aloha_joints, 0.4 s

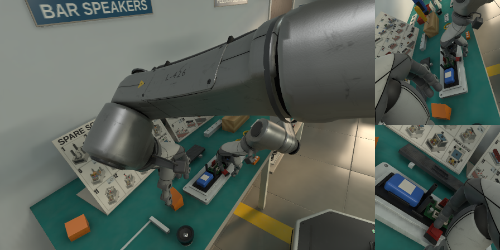R joints 74 -2 -96 85 34 -93 123, 542 210 38, 7 -1 -100, 98 -21 7, 17, tips 15 27 134, 16 74 135, 7 47 80, -11 44 72. L joints 84 89 -96 88 144 -63 -81, 566 486 218, 0 0 -100, -21 98 0, 66, tips 12 -10 134, 26 -92 135, 7 -92 135, -11 -44 71. Torso joints 705. Base. Camera 347 744 565, 48 -73 -49, -86 -49 -11
[1.460, 1.560, -1.670, 1.543, 2.509, -1.094, -1.407, 0.64, 0.012, -0.010, 0.134, 0.026, -0.092, 0.135, 0.007, -0.092, 0.135, -0.011, -0.044, 0.071, 1.283, -0.036, -1.678, 1.488, 0.592, -1.628, 2.155, 0.16, 0.015, 0.027, 0.134, 0.016, 0.074, 0.135, 0.007, 0.047, 0.080, -0.011, 0.044, 0.072, 0.705, 0.000, 0.000, 0.000]

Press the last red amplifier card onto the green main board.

[1.459, 1.560, -1.670, 1.542, 2.509, -1.094, -1.407, 0.64, 0.012, -0.010, 0.134, 0.026, -0.092, 0.135, 0.007, -0.092, 0.135, -0.011, -0.044, 0.071, 1.277, -0.041, -1.682, 1.489, 0.588, -1.633, 2.160, 0.17, 0.015, 0.027, 0.134, 0.017, 0.074, 0.135, 0.007, 0.047, 0.080, -0.011, 0.044, 0.072, 0.705, 0.000, 0.000, 0.000]
